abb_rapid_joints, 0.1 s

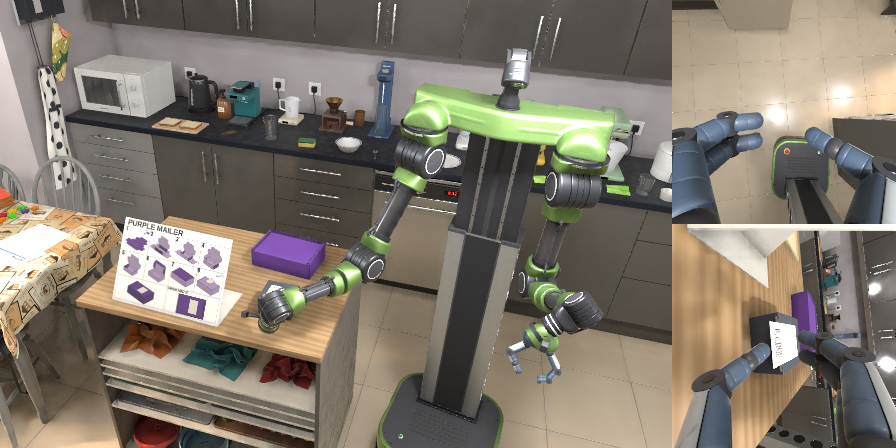R joints 25 27 68 -29 -102 120, 442 -572 120, -74 -56 -37, -40 -7 91, 30, tips 0 -24 145, 12 23 147, -12 23 147. L joints 22 -13 136 52 -109 82, 421 240 172, 44 -4 -90, -1 -100 4, 41, tips 0 29 130, 12 -28 130, -12 -28 130. Torso joints 728. Base. Camera 1562 162 1249, -78 -35 -52, -43 90 4
T_ROB_R: MoveAbsJ [24.9,27.0,68.5,-29.3,-101.5,120.1], vmax, fine, tool0;
T_ROB_R: g_MoveTo 30.2;
T_ROB_R: Set_thumb [0.0,-24.2,145.3];
T_ROB_R: Set_index [11.5,23.1,146.5];
T_ROB_R: Set_middle [-11.5,23.1,146.9];
T_ROB_L: MoveAbsJ [22.3,-12.8,135.7,52.2,-108.8,82.0], vmax, fine, tool0;
T_ROB_L: g_MoveTo 40.6;
T_ROB_L: Set_thumb [0.0,29.5,129.5];
T_ROB_L: Set_index [11.5,-28.1,130.4];
T_ROB_L: Set_middle [-11.5,-28.4,130.1];
Set_torso [727.9];
Set_base [0.0,0.0,0.0];

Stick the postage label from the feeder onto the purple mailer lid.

T_ROB_R: MoveAbsJ [24.2,30.5,52.4,-34.9,-98.6,122.9], vmax, fine, tool0;
T_ROB_R: g_MoveTo 30.3;
T_ROB_R: Set_thumb [0.0,-23.6,145.5];
T_ROB_R: Set_index [11.5,22.5,147.1];
T_ROB_R: Set_middle [-11.5,22.8,147.1];
T_ROB_L: g_MoveTo 41.0;
T_ROB_L: Set_thumb [0.0,28.8,129.8];
T_ROB_L: Set_index [11.5,-28.2,130.4];
T_ROB_L: Set_middle [-11.5,-28.7,130.7];
Set_base [0.1,0.0,0.0];
